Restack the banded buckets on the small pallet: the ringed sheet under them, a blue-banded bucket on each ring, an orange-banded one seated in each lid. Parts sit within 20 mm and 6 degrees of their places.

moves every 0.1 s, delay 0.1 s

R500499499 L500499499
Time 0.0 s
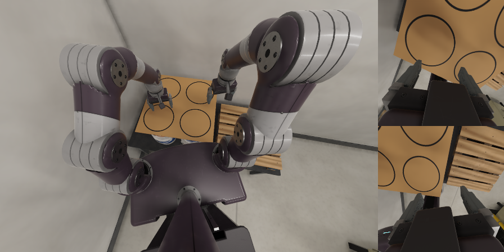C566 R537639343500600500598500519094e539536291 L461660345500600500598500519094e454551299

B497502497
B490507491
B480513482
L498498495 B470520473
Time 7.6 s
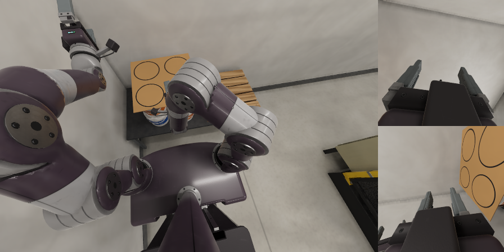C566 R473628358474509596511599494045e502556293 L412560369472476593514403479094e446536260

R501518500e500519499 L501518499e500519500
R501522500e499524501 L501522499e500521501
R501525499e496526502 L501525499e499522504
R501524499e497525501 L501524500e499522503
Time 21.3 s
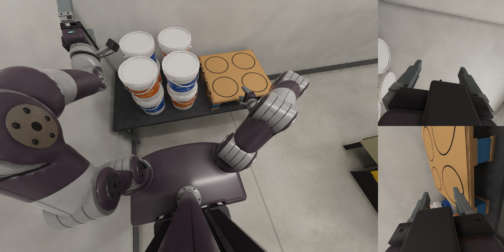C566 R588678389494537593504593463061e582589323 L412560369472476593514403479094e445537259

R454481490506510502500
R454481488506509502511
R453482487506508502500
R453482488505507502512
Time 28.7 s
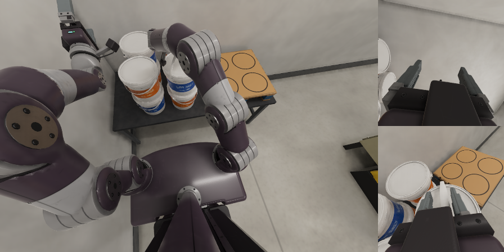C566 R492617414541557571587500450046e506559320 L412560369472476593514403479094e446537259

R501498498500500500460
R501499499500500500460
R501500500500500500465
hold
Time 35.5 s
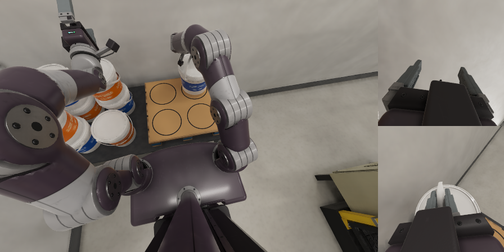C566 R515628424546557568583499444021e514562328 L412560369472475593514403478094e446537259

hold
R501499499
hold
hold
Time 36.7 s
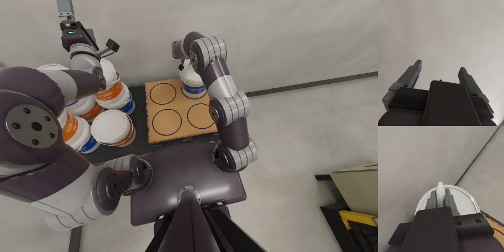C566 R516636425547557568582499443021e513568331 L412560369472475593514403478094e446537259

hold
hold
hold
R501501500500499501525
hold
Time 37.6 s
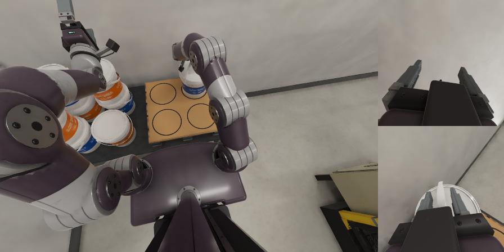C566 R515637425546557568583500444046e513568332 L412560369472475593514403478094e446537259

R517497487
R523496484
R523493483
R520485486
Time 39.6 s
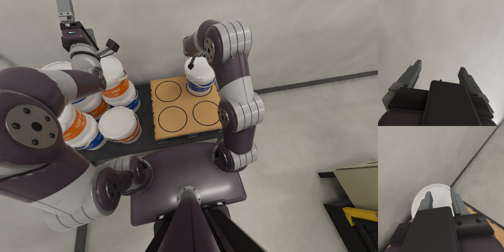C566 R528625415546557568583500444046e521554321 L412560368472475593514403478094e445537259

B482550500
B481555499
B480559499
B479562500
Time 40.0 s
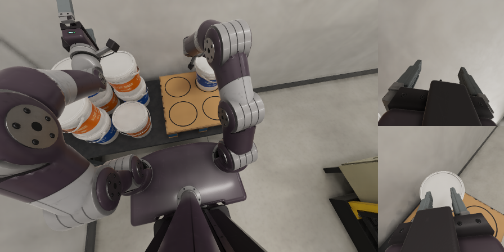C566 R528625415546557568583500444046e521554321 L412560369472475593514403478094e445537259

B477565500
B476567500
B476569500
B476570500
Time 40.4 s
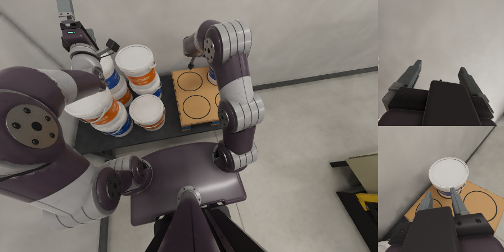C566 R528625415546557568583500444046e521554321 L412560369472475593514403478094e446537259

B476570500
B476570499
B475570499
B476567500
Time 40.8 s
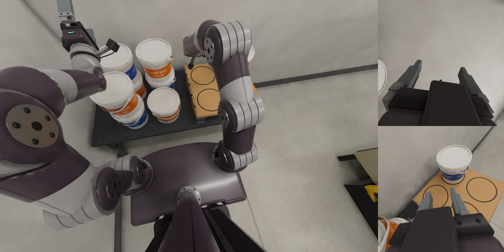C566 R528625416546557568583500444046e521554321 L412560369472475593514403478094e445537259

B477565500
B479562500
B480560500
B481556500
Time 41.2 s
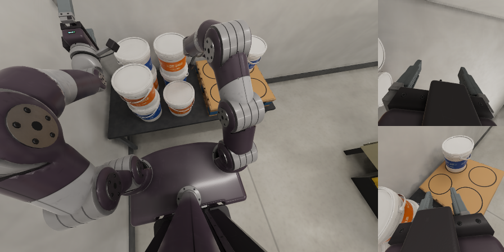C566 R528625416546557568583500444046e522554322 L412560369472475593514403478094e446537260

B482551499
B483546499
B486540500
B488535500
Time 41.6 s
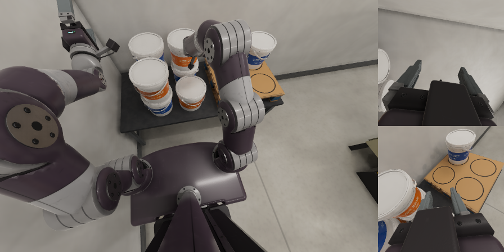C566 R529625416546557568583500444046e522554322 L412560369472475593514403478094e446537260

B490530500
B492523500
B494517500
B496510500
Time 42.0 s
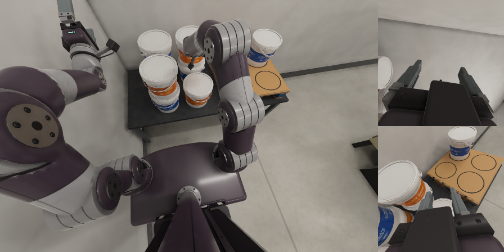C566 R529625416546557568583500444046e522554322 L412560369472475593514403478094e446537260

hold
hold
hold
hold
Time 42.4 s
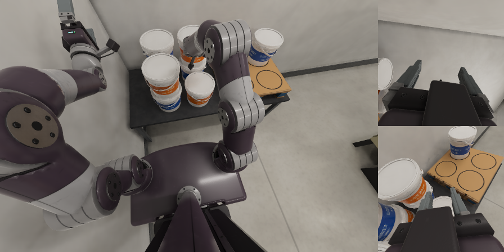C566 R529625416546557568583500444046e522554322 L412560369472475593514403478094e446537259

hold
R499499497503495494500
R498500496505491488505
R497501495505489486500
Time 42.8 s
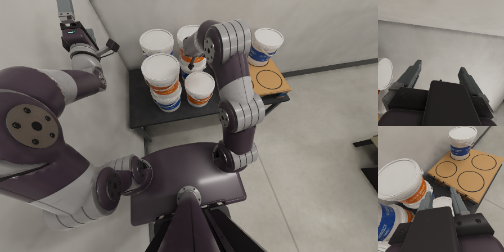C566 R528625415546555570584498446046e521554321 L412560369472475593514403478094e446537259

R495500496505488487506
R494500495505488487500
R494501494505487486504
R494501494504488486500
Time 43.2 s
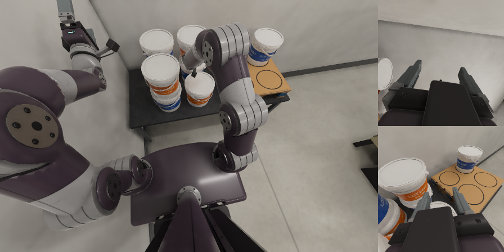C566 R526625414542540581590484461057e520555320 L412560369472475593514403478094e446537259

R494500494504488486505
R493500493504488486500
R493499492505488486505
R492499491505488487500
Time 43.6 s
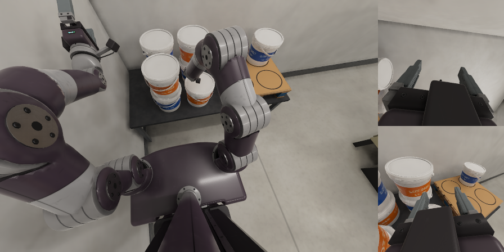C566 R523626411534527590591466476066e520556319 L412560369472475593514403478094e446537259

R491498490505488487505
R491498489505487487500
R490498488505487487505
R490497486505487487500
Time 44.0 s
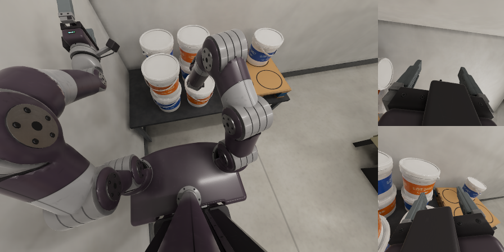C566 R519625407521515597586450490076e521557318 L412560369472475593514403478094e446537259

R489497484505487487506
R489497482506487488500
R488497480506487488507
R487498478506486488500
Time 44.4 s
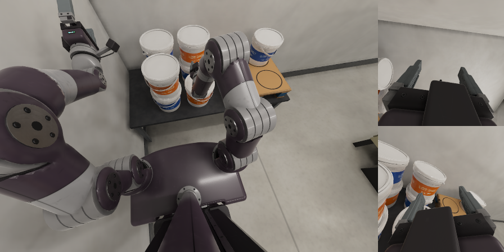C566 R515624401504505600576435501087e522558318 L412560369472475593514403478094e446537260

R486497477506486488500
R484498476506487488500
R483500476506487488500
R481503476506486487500
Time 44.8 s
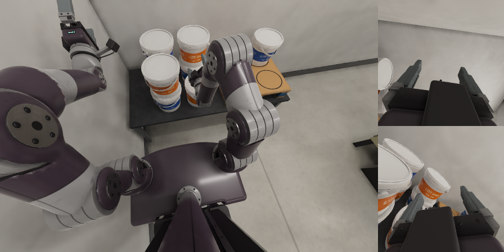C566 R508624391485499599562422509094e523558316 L412560369472475593514403478094e445537260

R480505478507487487500
R478508480507487488500
R476511481507487488500
R475514482508487487500
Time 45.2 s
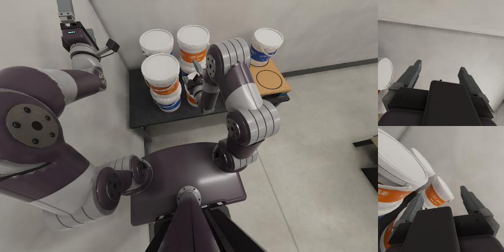C566 R499626382465495594545411512094e523561318 L412560369472475593514403478094e446537260

R474515483509488487500
R474517483509488488500
R474519481510488489500
R474521480510488489500
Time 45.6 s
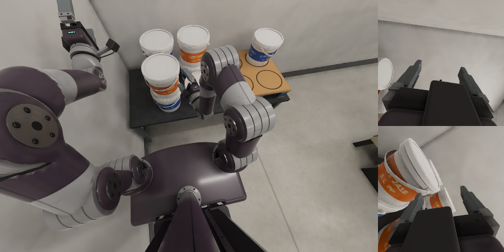C566 R488633375448492585526404507094e520569321 L412560369472475593514403478094e446537260

R475522481511488489500
R475523479512488490500
R475524476512488491500
R477524475512489492500
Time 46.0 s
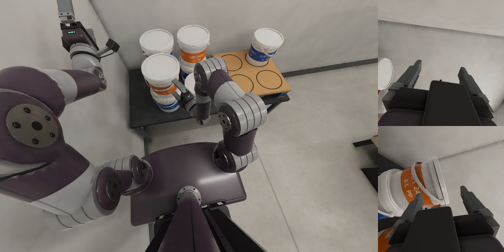C566 R477642366433489573511401494094e516580325 L412560369472475593514403478094e446537259

R481521476511491493500e494526496 Le500499500
R489514484507494495500e498515495
Re501504498
hold
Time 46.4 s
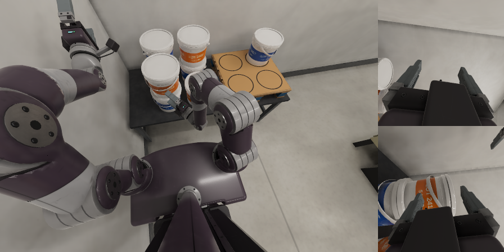C566 R469650357423485562503402480094e512591325 L412560369472475593514403478094e446537260

hold
R492497510
R483496520499501500500
R480496523
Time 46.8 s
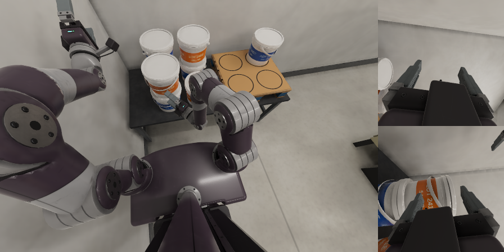C566 R468650359423486562502402480094e512590325 L412559369472475593514403478094e446537260

R482497522
R488498517
R493499512
R497499508
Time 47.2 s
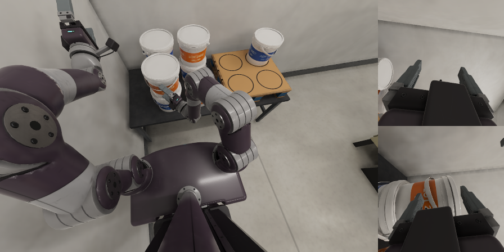C566 R461649368423486562502402481094e509589325 L412560369472475593514403478094e446537259

R499498507
R499494504
R498489500498500500500
R494486498495500499500
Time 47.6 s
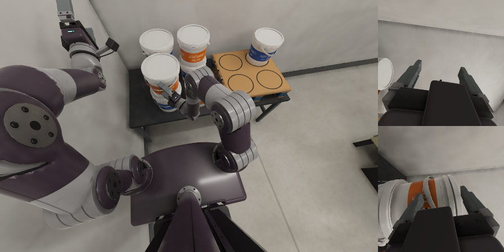C566 R459648371423486562502402481094e509588326 L412560369472475593514403478094e446537259

R490485498494500498500
R487485499493500499500
R486485501492500499500
R486485502491500499500
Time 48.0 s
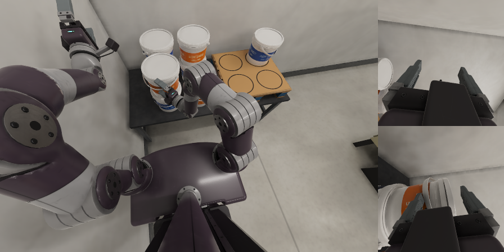C566 R455642371423493563501401490094e508580322 L412560369472475593514403478094e446537260

R486483501490500500500
R487482501490500502500
R488481501489500503500
R492480502487500504500
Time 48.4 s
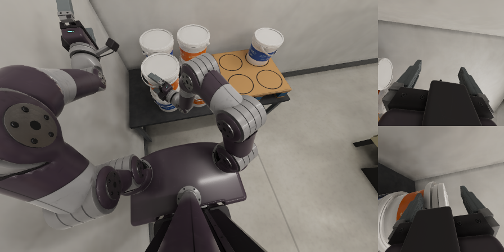C566 R449636372423502564501400504094e507570317 L412560369472475593514403478094e446537260

R496479505485500506500
R501478506484500508500
R506478507484501509500
R508479508485501510500
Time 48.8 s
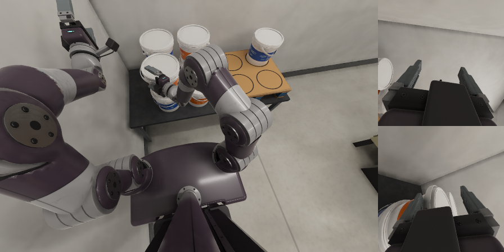C566 R447628374423508563510404525094e510561312 L412560369472475593514403478094e446537260

R508481510486502510500 L501499499
R508483511485504509500
R508485511485506508500
R508487511484506506500
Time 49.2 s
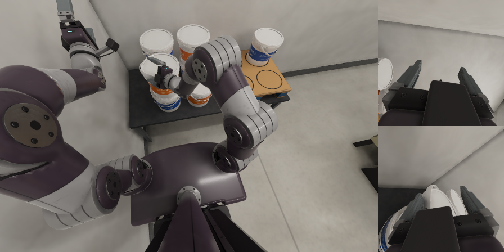C566 R450620378423512563524414546094e515555310 L412560369472475593514403478094e446537259

R508489511483506505489
R507491511483505504500
R506492512483505504487
R506493512483504504500
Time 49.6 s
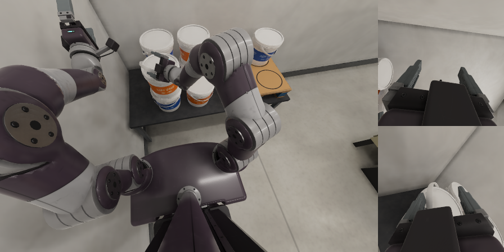C566 R453616383427521565535430562083e519550307 L412560369472475593514403478094e446537260

R507494512483504504489
R508495511482504503500
R508495511482503503489
R507495512482503503500
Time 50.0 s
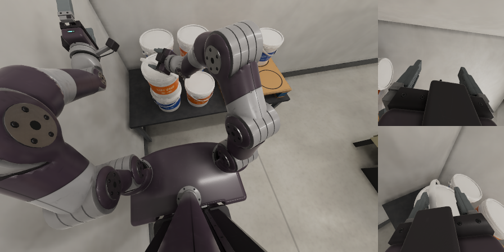C566 R456614388430534562543451576065e521547307 L412560369472475593514403478094e446537260

R507496512482503503492
R508497513482503503500
R509497514482502503500
R510498515482501503500
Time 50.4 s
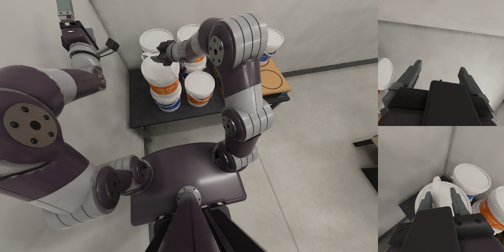C566 R459612394430547554548474584046e523546311 L412560369472475593514403478094e446537259

R510500514483501503500
R505501509486501502500
R498501503491500501500
R487502503496500501500
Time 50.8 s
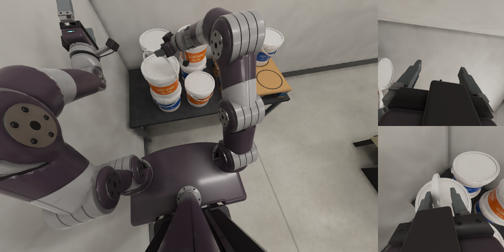C566 R462612400429556543550496587046e524548317 L412560369472475593514403478094e446537259

R478505506
R474508510500500500500
R476510512
R485507508
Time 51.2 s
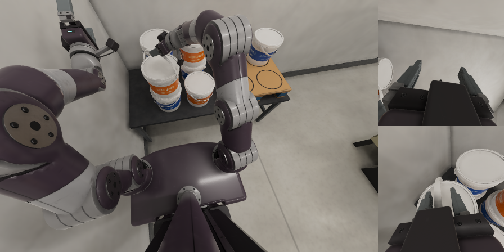C566 R454615403429557541550500587046e520552321 L412560369472475593514403478094e446537259

hold
hold
R501499498500500500460
R500499499500500500460
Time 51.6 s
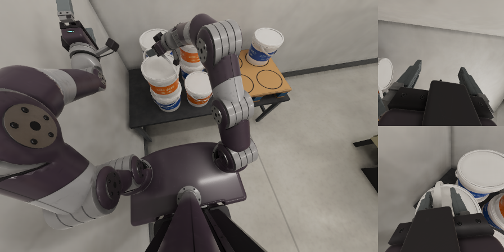C566 R450617405429557541550500587046e517555324 L412560369472475593514403478094e446537259

R500499500500500500474
hold
hold
hold
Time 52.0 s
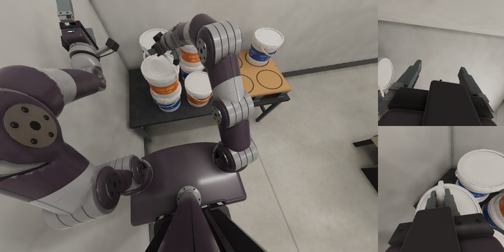C566 R450617405429557540550500587021e517555324 L412560369472475593514403478094e446537259

R501491499
R503482498
R508476497501501500500
R513475495
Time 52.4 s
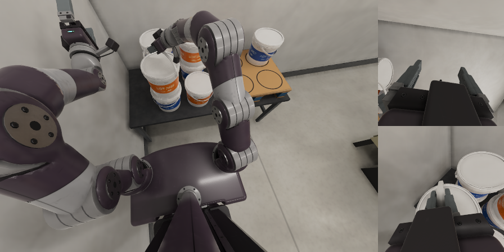C566 R451612405429557541550500587021e518554322 L412560369472475593514403478094e446537259

R520476493
R527478491500501500500
R534477491
R538476490500501500500
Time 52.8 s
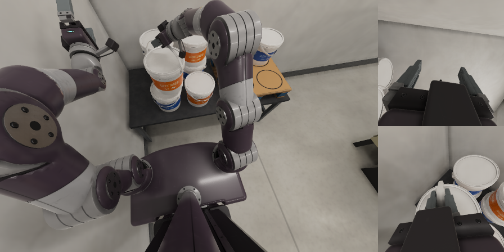C566 R460603402429557542551500586021e523548317 L412560369472475593514403478094e446537259

R541476490500501500500
R542477491500502499500
R543478492
R543479492500501500500
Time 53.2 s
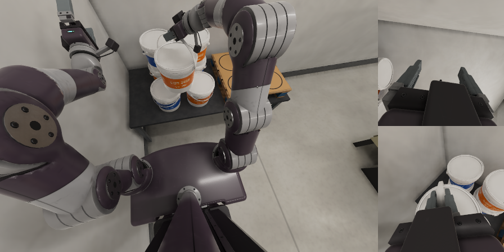C566 R477594398430557544553500585021e531541309 L412560369472475593514403478094e446537259

R545479494500501500500
R545480495499502499500
R544481496
R541483497500501500500
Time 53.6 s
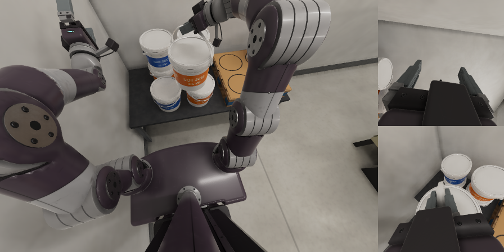C566 R496585396431557545555500584021e538538303 L412560369472475593514403478094e445537259

R534485498501501500500
R527487500
R515492500
R505497500500501500500
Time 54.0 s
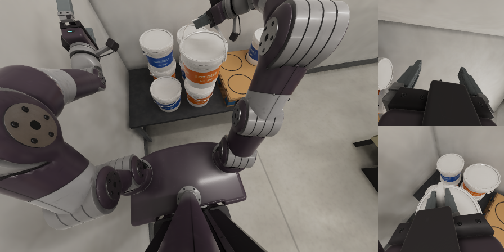C566 R509580396432557546556500583021e542537301 L412560369472475593514403478094e445537259

R500498499
hold
hold
hold
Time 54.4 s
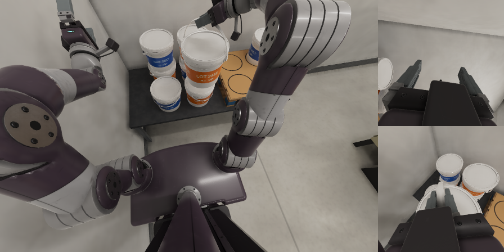C566 R510579396432557546556500583021e543537301 L412560369472475593514403478094e445537259

hold
R499499498
hold
hold
hold
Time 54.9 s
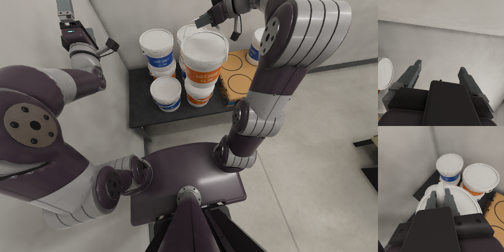C566 R509580396432557546556500583021e543537301 L412560369472475593514403478094e445537259

hold
B501499500
B503495500
B506489500
B509483500
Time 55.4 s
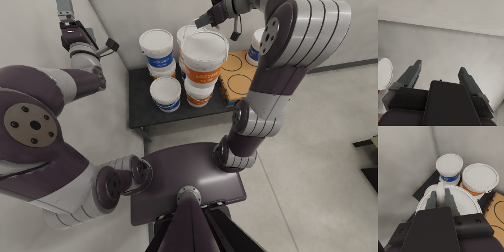C566 R509579396432557546556500583021e543537301 L412560369472475593514403478094e446537259

B512477500
B515471500
B519466500
B522461500
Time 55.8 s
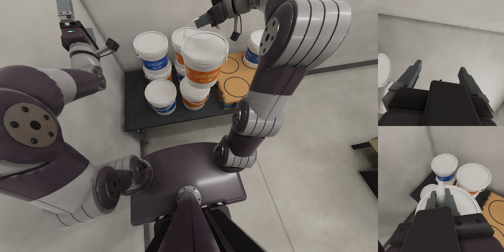C566 R509579396432557546556500583021e542537300 L412560369472475593514403478094e444537259

B524457500
B526452500
B528448500
B530444500
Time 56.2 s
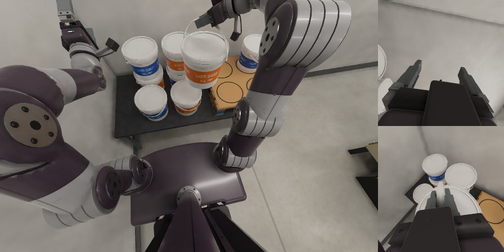C566 R509580396432557546556500583021e541537299 L412560369472475593514403478094e443537258

B532441500
B533439500
B534437500
B535436500
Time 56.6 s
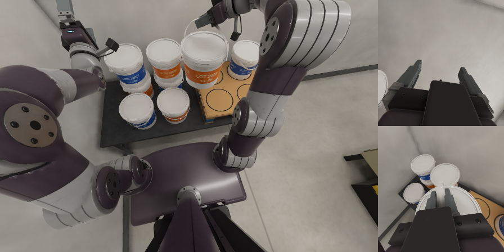C566 R509580396432557546556500583021e540537299 L412560369472475593514403478094e443537257

B536435500
B536434500
B535435500
B535436500
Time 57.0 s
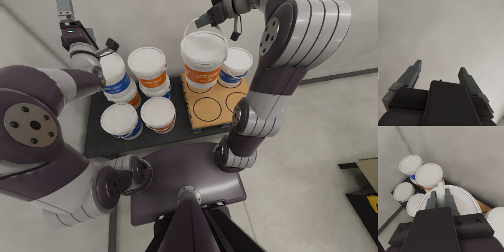C566 R509580396432557546556500583021e539537298 L412560369472475593514403478094e442537257

B535437500
B533439500
B532441500
B530444500
